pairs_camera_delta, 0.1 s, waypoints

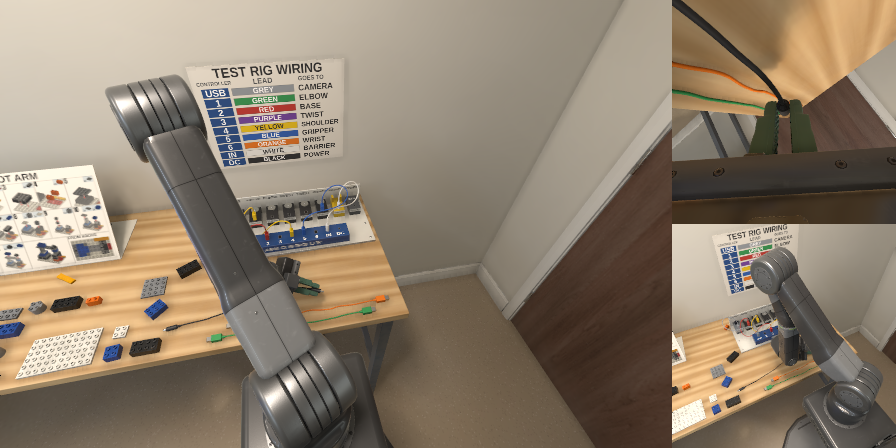R -62 178 808, 74 36 56, 20 -92 32, 10. Base. Head -12 44. Camera 755, 0 -72 -70

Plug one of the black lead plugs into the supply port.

position x=+30 y=-7 z=+7 rotation rx=+12.9 ry=+5.9 rz=+11.2 grip=-10 | base forward=+1 left=-1 turn_left=+0.0 | head pan=+0.1 tilt=-0.1
